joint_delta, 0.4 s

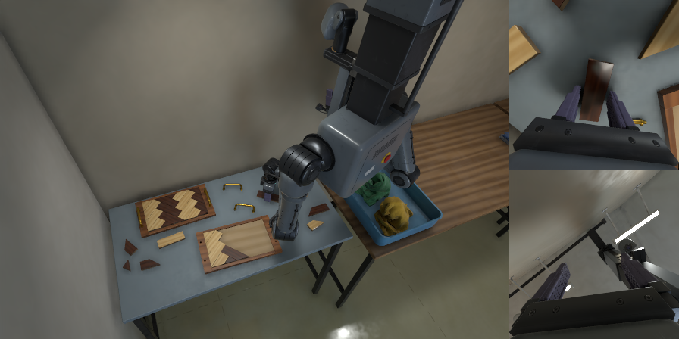R joints -34 7 0 139 -2 66 -1, 267 -229 557, 17 13 98, -8 99 -12, 94. L joints -4 7 -47 98 60 -92 19, 307 71 21, 0 0 -100, -53 85 0, 49. Torso joints 511. Camera -336 798 1305, 48 -46 -75, -66 -75 4

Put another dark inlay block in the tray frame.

L500501500501500498500494
